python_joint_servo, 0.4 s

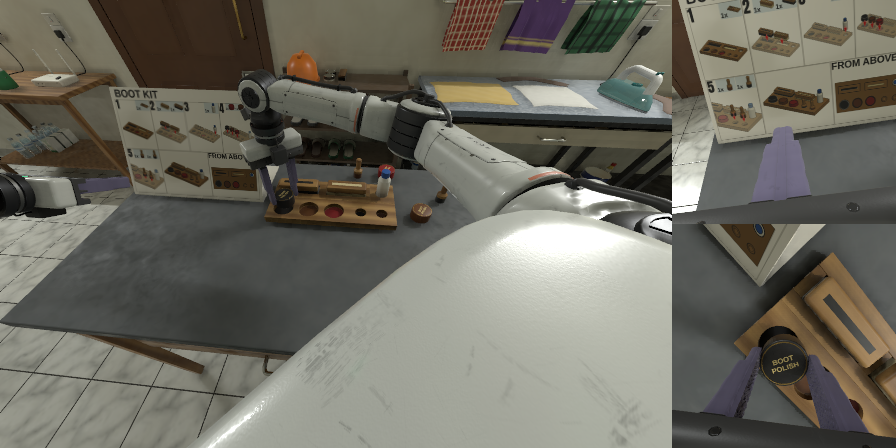R joints 82 32 -77 66 80 -95 39, 582 -242 869, 0 0 -100, -10 -100 0, 54. L joints 74 20 -61 50 88 -45 -30, 769 65 954, 59 -60 -54, -71 -70 0, 0. Torso joints 314. Base. Head -40 49. Camera 130 -50 1281, 51 -42 -75, -64 -77 0
right.servo_j([1.427, 0.555, -1.340, 1.154, 1.395, -1.664, 0.675])
right.gripper.move(0.054)
left.servo_j([1.284, 0.344, -1.057, 0.878, 1.536, -0.778, -0.520])
left.gripper.move(0.000)
torso.move(0.314)
base.move(0.000, 0.000, 0.000)
head.move(-0.698, 0.849)

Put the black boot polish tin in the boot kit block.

right.servo_j([1.407, 0.538, -1.343, 1.140, 1.381, -1.639, 0.677])
right.gripper.move(0.044)
left.servo_j([1.283, 0.344, -1.056, 0.879, 1.537, -0.778, -0.521])
head.move(-0.697, 0.850)
